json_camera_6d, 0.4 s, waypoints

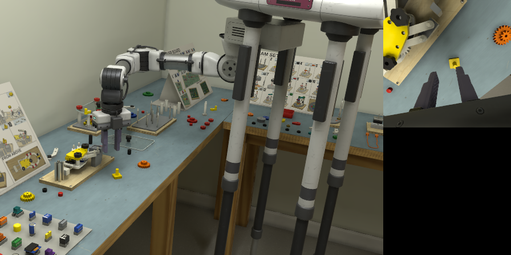R -256 63 1423, -8 94 34, 82 -13 56, 31. Base. Camera 661, 9 -94 -34
{"arm": {"position": [-0.256, 0.063, 1.423], "rotation": [-0.565, -0.326, 0.759, 0.821, -0.130, 0.556], "gripper": 0.031}, "base": [0.000, 0.000, 0.000]}

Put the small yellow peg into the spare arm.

{"arm": {"position": [-0.229, 0.102, 1.419], "rotation": [-0.504, -0.328, 0.799, 0.860, -0.104, 0.499], "gripper": 0.031}, "base": [0.000, 0.000, 0.000]}
